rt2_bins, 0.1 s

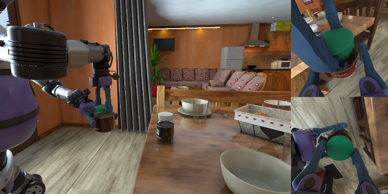R 382 -338 142, 0 0 -100, 8 -100 0, 72. L 383 -343 85, 26 -91 -31, -96 -27 0, 100. Camera 119 -955 317, 60 77 -21, 79 -62 0

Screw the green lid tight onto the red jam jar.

0 128 128 128 128 128 128 98 128 128 128 128 128 128 0
